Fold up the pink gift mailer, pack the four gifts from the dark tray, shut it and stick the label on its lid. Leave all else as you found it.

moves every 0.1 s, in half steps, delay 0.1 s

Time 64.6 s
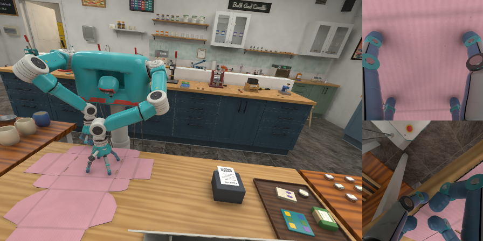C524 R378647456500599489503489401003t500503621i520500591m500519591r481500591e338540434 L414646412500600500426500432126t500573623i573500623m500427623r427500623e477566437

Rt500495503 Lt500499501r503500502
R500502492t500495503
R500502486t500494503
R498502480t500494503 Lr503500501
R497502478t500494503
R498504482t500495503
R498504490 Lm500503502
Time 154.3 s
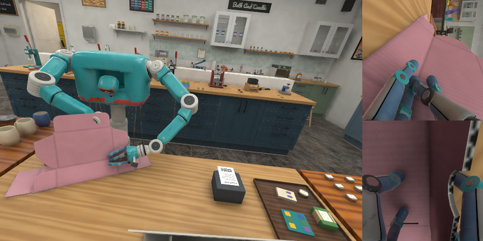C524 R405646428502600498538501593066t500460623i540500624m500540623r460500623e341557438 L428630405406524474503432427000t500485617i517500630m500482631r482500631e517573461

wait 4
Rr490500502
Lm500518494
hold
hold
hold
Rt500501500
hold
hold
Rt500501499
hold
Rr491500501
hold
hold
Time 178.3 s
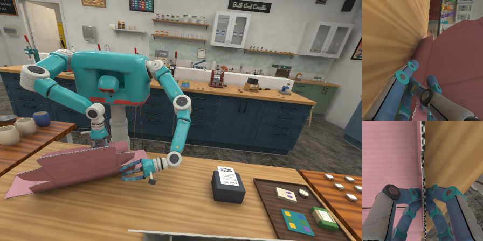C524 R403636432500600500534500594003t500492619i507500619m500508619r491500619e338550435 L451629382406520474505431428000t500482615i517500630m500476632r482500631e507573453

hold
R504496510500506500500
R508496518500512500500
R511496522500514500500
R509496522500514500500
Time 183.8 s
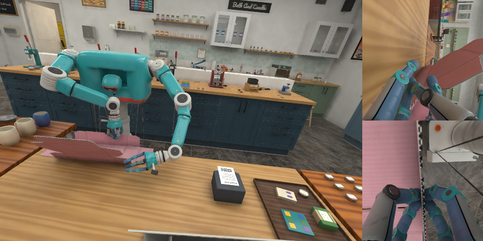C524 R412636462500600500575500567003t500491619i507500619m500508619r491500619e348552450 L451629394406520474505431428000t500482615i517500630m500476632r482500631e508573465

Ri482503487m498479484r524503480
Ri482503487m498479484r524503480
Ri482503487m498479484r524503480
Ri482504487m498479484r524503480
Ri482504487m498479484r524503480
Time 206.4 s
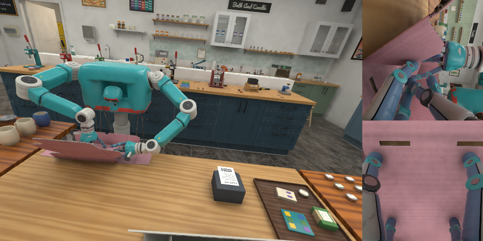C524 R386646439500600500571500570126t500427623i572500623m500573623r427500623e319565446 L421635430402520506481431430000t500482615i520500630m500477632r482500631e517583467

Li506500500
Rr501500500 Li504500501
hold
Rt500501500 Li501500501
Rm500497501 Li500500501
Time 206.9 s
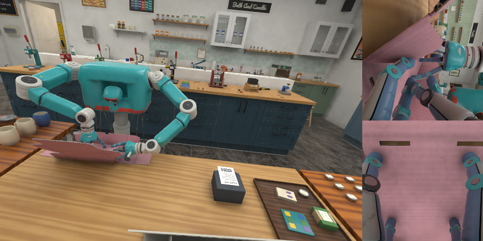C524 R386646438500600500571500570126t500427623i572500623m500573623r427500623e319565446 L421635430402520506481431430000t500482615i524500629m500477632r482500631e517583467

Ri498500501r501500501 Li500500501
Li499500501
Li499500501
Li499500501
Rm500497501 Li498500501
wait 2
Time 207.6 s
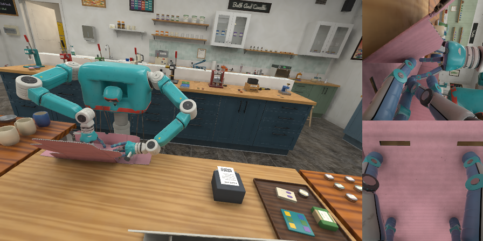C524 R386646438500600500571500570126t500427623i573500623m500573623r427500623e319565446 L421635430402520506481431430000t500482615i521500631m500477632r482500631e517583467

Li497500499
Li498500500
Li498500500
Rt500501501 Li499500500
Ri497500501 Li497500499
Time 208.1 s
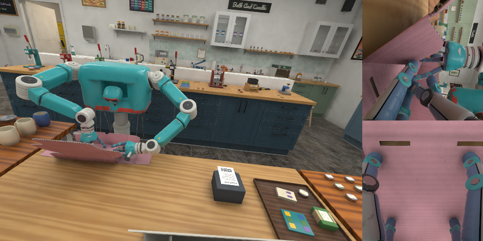C524 R386646438500600500571500570126t500427623i573500623m500573623r427500623e319565446 L421635430402520506481431430000t500482615i518500631m500477632r482500631e517583467

Li496500499
Li499500499
Rr502500500 Li501500500
hold
Li505500501
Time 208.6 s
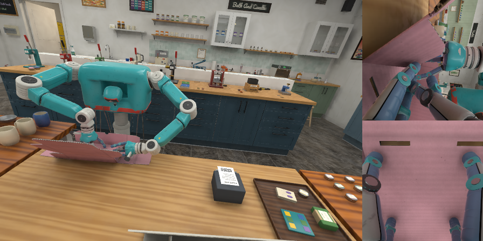C524 R386646438500600500571500570126t500427623i573500623m500573623r427500623e319565446 L421635430402520506481431430000t500482615i514500630m500477632r482500631e517583467

Li505500501
Li506500501
Li504500501
hold
Rr501500501 Li503500501
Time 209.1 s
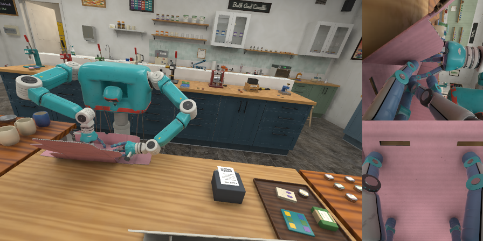C524 R386646438500600500571500570126t500427623i573500623m500573623r427500623e319565446 L421635430402520506481431430000t500482615i518500630m500477632r482500631e517583467

hold
Rt500501500
hold
L512496504
L530494509
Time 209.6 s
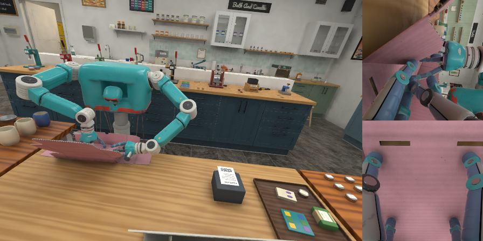C524 R386646438500600500571500570126t500427623i573500623m500573623r427500623e319565446 L422635430402520506481431430000t500482615i519500631m500477632r482500631e517583468

L542490513i501500500
L542488515
Rr502500501 L546490515500498500500i499500500e530478521
L552492517500494500500
L556496519500492500500
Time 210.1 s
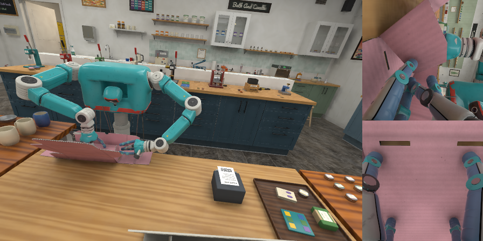C524 R386646438500600500571500570126t500427623i573500623m500573623r427500623e319565446 L434634434402521504483431430000t500482615i519500631m500477632r482500631e525578474

L558496519500492500500
L555500525500492500500
L547502533500492500500
L541502539500494500500
L539500539500494500500
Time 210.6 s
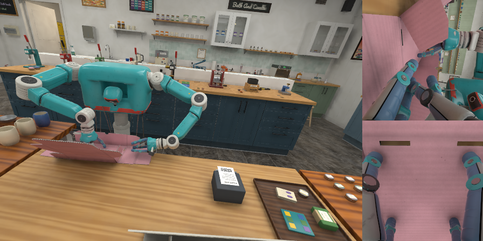C524 R386646438500600500571500570126t500427623i573500623m500573623r427500623e319565446 L448634442402521496488431429000t500482615i518500631m500477632r482500631e534575486

L539500539500494500500
L539500539500494500500
Rt500502501m500497502 L529502543
L515504548e513490526
L503506550500500502500e509492522
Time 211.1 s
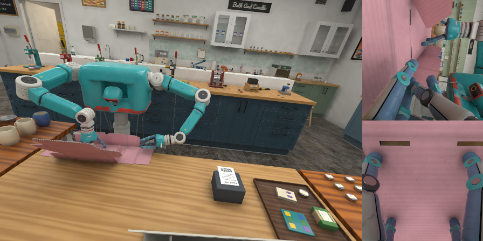C524 R386646438500600500571500570126t500427623i573500623m500573623r427500623e319565446 L456635453403521492491431428000t500482615i518500631m500477632r482500631e539571496

L501506552e509494524
Rm500497501 L503504552
Rt500501500 L503504552
L497504544
L485504536
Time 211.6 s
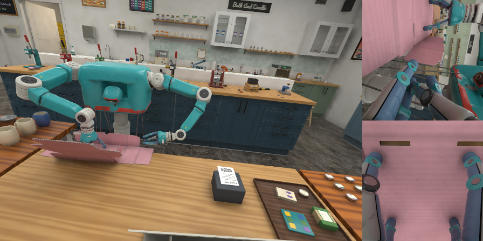C524 R386646438501600500571500570126t500427623i573500623m500573623r427500623e319565446 L457638467402521492491431428000t500482615i518500631m500477632r482500631e541570502

L477504533
L477504533
Rm500497501 L473502525
L466498511
L464498501
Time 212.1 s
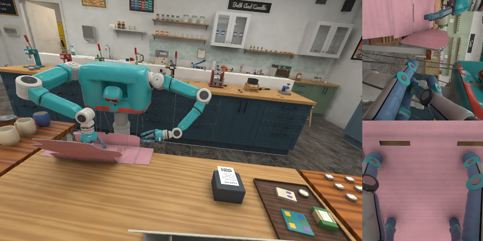C524 R386646438501600500571500570126t500427623i573500623m500573623r427500623e319565446 L449639473402520492491431428000t500482615i518500631m500477632r482500631e541573504

L462496497
Rm500497500r502500500 L472496497
Rt500502501
L498496500
Rm500497501
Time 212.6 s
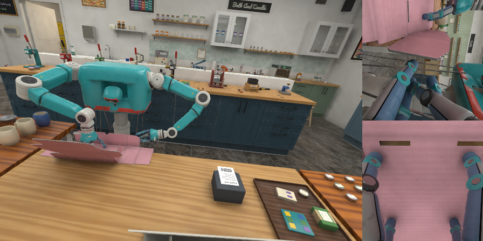C524 R386646438500600500571500570126t500427623i573500623m500573622r427500623e319565446 L444639473402520492491431428000t500482615i518500631m500477632r482500631e540576502

Rr501500501
Rt500503501m500497502 L500498492
L500498482
Rr502500501 L499496474e496498480
Rt500503502 L499496470
L497498468
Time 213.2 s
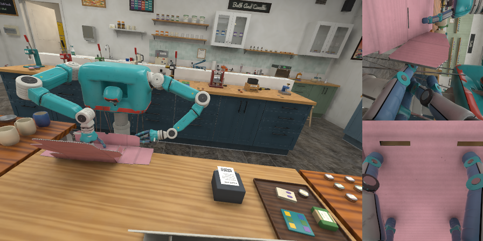C524 R386646438500600500571500570126t500428623i573500623m500573623r427500623e319565446 L444639469402520492491431428000t500482615i518500631m500477632r482500631e539576499

L493498462
Ri498500502 L493498458
Rt500503501 L493496456
L489496462
Ri497500501 L483496470
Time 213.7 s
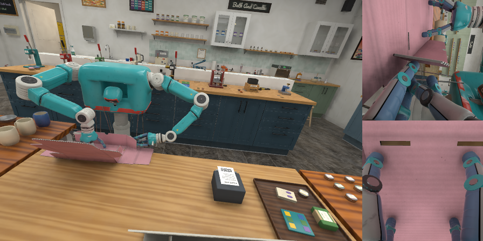C524 R386646438500600500571500570126t500428624i573500624m500573623r427500623e319565446 L442639458402520493491431428000t500482615i516500630m500477632r482500631e536578493

Rt500502500 L479496476i503500500
L481496476
Rt500501500 L482498480i504500501
L480498486i503500501
L478498491
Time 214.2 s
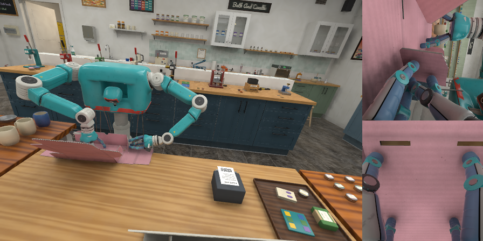C524 R386646438500600500571500570126t500428623i573500624m500573623r427500623e319565446 L437639452402520492491431428000t500482615i518500630m500477632r482500631e533581488

Ri497500501 L476496493r499500500
L474496491i499500500
Ri497500500 L472496491
L470496493r499500500
Rm500497502 L470498495e486506480
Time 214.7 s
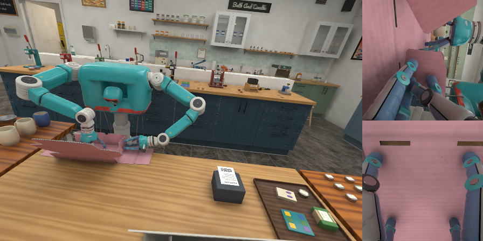C524 R386646438500600500571500570126t500427623i573500623m500573623r427500623e319565446 L430639449402520492491431428000t500482615i518500631m500477632r483500630e530584485

L470498499e486506482
L472498503m500503499e488510490
L472498507e490514494
Rm500497501 L472498505m500505499
Ri497500502 L480498504m500506499
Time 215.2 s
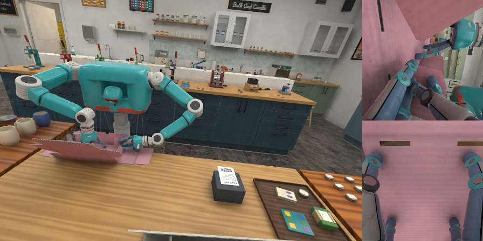C524 R386646438501600500571500570126t500427623i573500622m500573624r427500623e319565446 L423639450402520492491431428000t500482615i518500631m500477631r482500630e527587481

L492496502m500507499
Rt500502501 Lm500506499
Lm500505499
Lm500503500
hold
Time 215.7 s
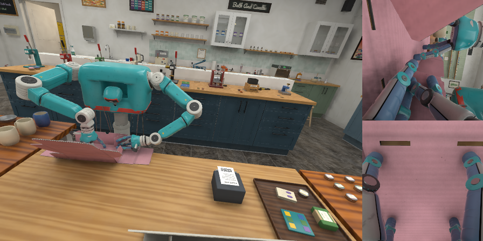C524 R386646438501600500571500570126t500427623i573500623m500573623r427500623e319565446 L421639450402520492491431428000t500482615i518500631m500477631r482500630e527587481

hold
Rm500497500 Lm500507499
hold
hold
hold
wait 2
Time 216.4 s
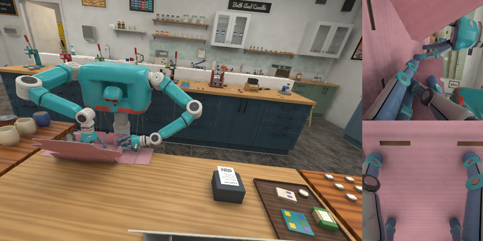C524 R386646438500600500571500570126t500428623i573500623m500573623r427500623e319565446 L421639450402520492491431428000t500483616i518500631m500476632r482500630e527587481

Rm500497502
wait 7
Rt500501500
Rr501500501
hold
hold
Rt500502501
hold
hold
hold
Rt500502501i496500501
Rr502500500
Rt500503501
hold
hold
hold
hold
hold
hold
Ri497500502
hold
hold
Rt500504502i496500502
hold
hold
hold
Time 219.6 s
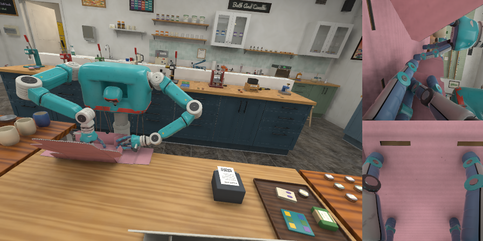C524 R386646438500600500571500570126t500428624i573500624m500573623r427500623e319565446 L421639450402520492491431428000t500483616i518500631m500476632r482500630e527587481

Rt500503501r501500501
hold
Rt500502501i496500501
hold
hold
Rt500502500i497500501
hold
Rt500501500
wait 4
Rr502500500
hold
hold
Rr502500501
hold
Rt500502501
hold
hold
L510496500
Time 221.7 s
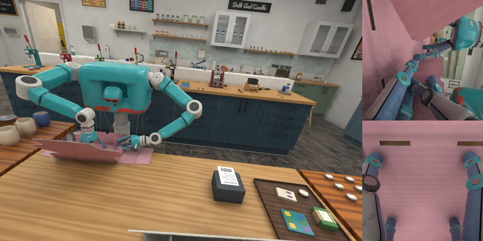C524 R386646438500600500571500570126t500427623i573500623m500573623r427500623e319565446 L421639450402520492491431428000t500483616i518500631m500476632r482500630e527587481

L528496497
L542494495
L544494497
L550492499
L560488505
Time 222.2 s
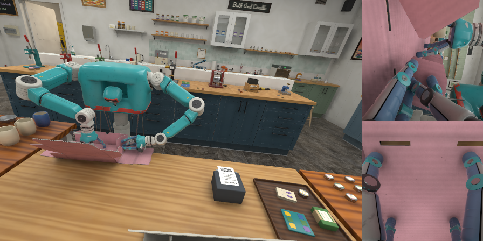C524 R386646438500600500571500570126t500428623i573500623m500573623r427500623e319565446 L431638449402521492491431428000t500483616i518500631m500476632r482500630e531582485

L566486506
L568486508
L564490515492494498500
Rm500496501 L555494527480488494500e529474553
Rt500501500 L549498537474482493500e528480565
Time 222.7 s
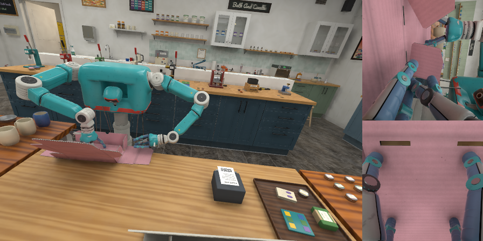C524 R386646438500600500571500570126t500428623i573500623m500573623r427500623e319565446 L449636453403522486493426433000t500483616i518500631m500476632r482500631e539574496

L547498539472480495500e526484571
L547500539470480495500
L547502539470482493500
Rt500502501i496500502 L543504535472482491500
L533508529474482489500
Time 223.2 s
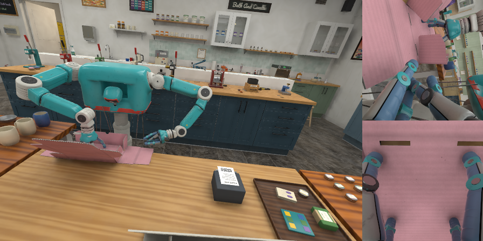C524 R386646438500600500571500570126t500427623i573500623m500572623r427500623e319565446 L462637463410522463497411454000t500483616i518500631m500476632r482500631e544570514

L527512525476482487500
Rt500502501 L523514523476482485500
Rm500497501 L523514523476482485500e499514558
Rt500503501 L521512526476482487500e496524572
Ri496500501m500497502 L521512528476484487500e486536596
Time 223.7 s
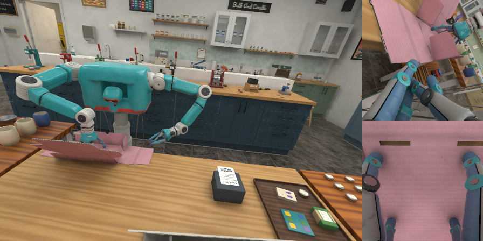C524 R386646438500600500571500570126t500428623i573500623m500572623r427500623e319565446 L468641469420523444491404474000t500483616i518500631m500476632r482500631e544572530

L521512526476484487500e475544615
Rm500497502 L518522516482486488500e470548591
L506536502492492494500e475550545
L496542490e480552514
L494542488500500500500e480550504
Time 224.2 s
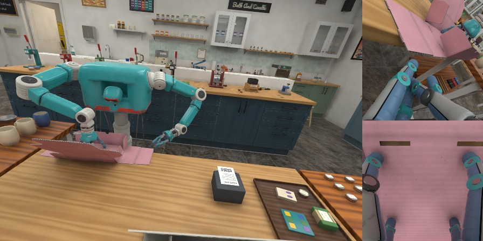C524 R386646438500600500571500570126t500428623i573500623m500573623r427500623e319565446 L471649471428521434485402486000t500483616i518500631m500476632r482500631e538585548

L486530480e482546498
L475512467e484540490
Rm500497501r502500502 L467500457e486538486
L463494455e486536482
Rt500503502 L471494469e488526486
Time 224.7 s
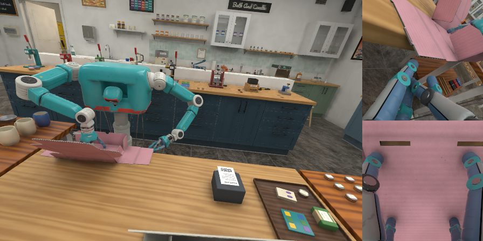C524 R386646438501600500571500570126t500428623i572500623m500573623r427500624e319565446 L465653462428521434485402486000t500483616i518500631m500476632r482500631e533597545

Rr502500501 L488496486
Ri497500502 L498498498
Rt500503501r502500500
hold
Rt500502500 L500492500
Rr502500500 L500484500
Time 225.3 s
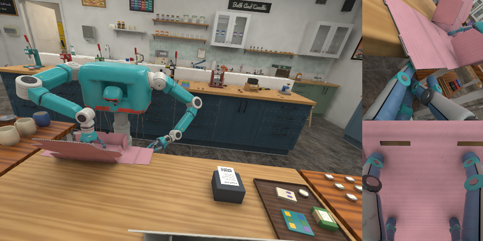C524 R386646438500600500571500570126t500428624i573500624m500573623r427500623e319565446 L463653460428521434485402486000t500483616i518500631m500476632r482500631e532598544

Ri497500501m500497500 L500478500
Rt500501501 L500476500e502494512
Rt500501500 L498476500
Rr502500500 L498476500
L500474498i501500500
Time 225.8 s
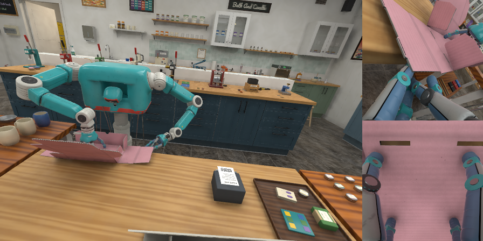C524 R386646438500600500571500570126t500428623i573500623m500572622r427500623e319565446 L463647461428521434485402486000t500483616i518500631m500476632r482500631e534595546

Ri497500501m500498502 L498472498e502492508
Rt500501501 L498472498
Rr502500502 L496472498i501500500
Rt500502501 L498474498i500500499
L498474498i500500499
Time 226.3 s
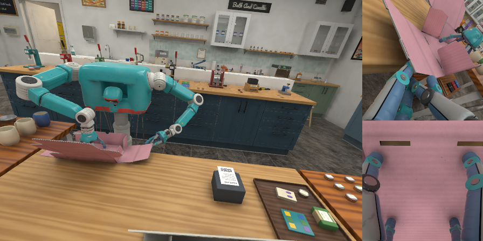C524 R386646438500600500571500570126t500428623i573500623m500573623r427500623e319565446 L462641460428521434485402486000t500483616i518500630m500476632r482500631e535592547

Rr502500501 L496470490500506500500i499500500
L492468480500516500500i502500501
L491468474500524500500
L491468472500526500500i499500500r501500500
R498508504500498500500 L491466472500526500500i499500500r502500500
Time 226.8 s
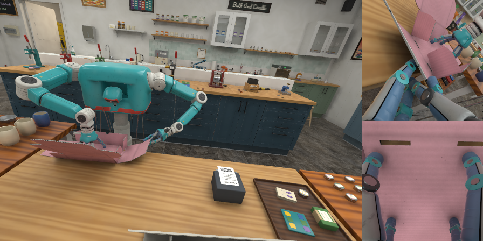C524 R386646438500600500572500570126t500428623i573500623m500573623r427500623e319565446 L460633455419521446483402488000t500483616i518500630m500476632r480500631e541584534

L489468474500526500500r504500499
L487470474498528500500
Ri497500500 L485470474498528500500i501500500
R498508504m500498500 L490476480500522500500i501500500r507500498
L496488490
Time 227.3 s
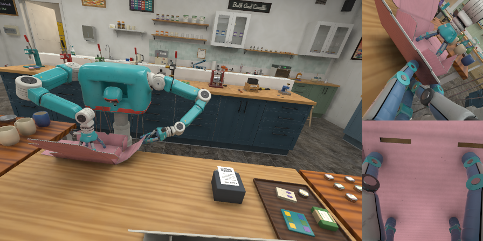C524 R386646438501600500572500569126t500427623i572500623m500572623r427500623e319565446 L457626450408521466481402492000t500483616i517500630m500476632r477500631e543577517

Rt500503501i498500501
Lr507500499
Rm500499501 Lr507500499
L492490496500504500500r509500498
L482480492500508500500r512500497
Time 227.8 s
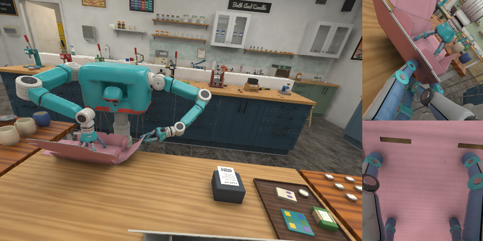C524 R386646438500600500572500569126t500428623i572500623m500572623r427500623e319565446 L456626449408521468481402492000t500483616i519500631m500476632r478500632e543577516

R496508504t500503502 L476472491498512500500
Rt500504502i499500502 L474470493498514500500r512500497
L474472495500514500500i498500500r513500497
Ri499500501m500499500 L474472493500512500500
Rt500503501i499500500 L472474493498510500500i496500500
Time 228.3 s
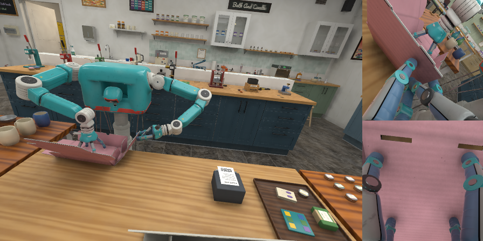C524 R386646438500600500572500569126t500428624i572500624m500572623r427500623e319565446 L450619447405521478480402495000t500483616i521500631m500476632r480500631e542575508

L468480497498508500500i496500499r511500497
Ri500500499 L468482499i495500499r510500497
Rt500502501 L468484501500504500500i491500498e493496476
Ri501500500m500500501 L466482501500504500500i491500498r511500497
L466482499500504500500i497500499r513500496
